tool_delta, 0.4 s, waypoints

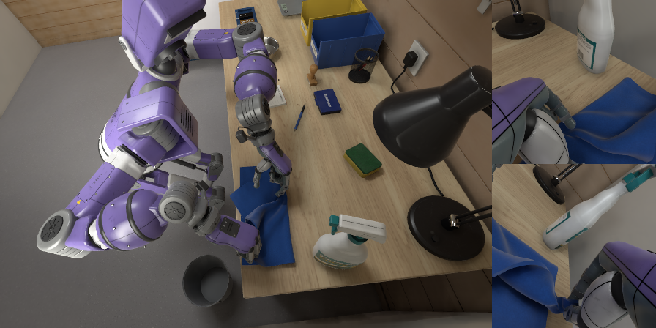R -51 606 114, 13 93 -35, 96 -21 -19, 0, tips 14 41 123, 17 55 125, 7 45 63, -10 43 56. L 2 611 289, -34 85 -40, -92 -20 35, 31, tips 14 -15 124, 15 -79 125, 7 -43 75, -10 -40 66. Camera 672, -8 85 52, 100 10 0

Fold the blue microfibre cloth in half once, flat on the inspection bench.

R500500500t504528486i506471484m500500501r500500500 L503533504499494529501t500500500i500500500m500500500r500499500
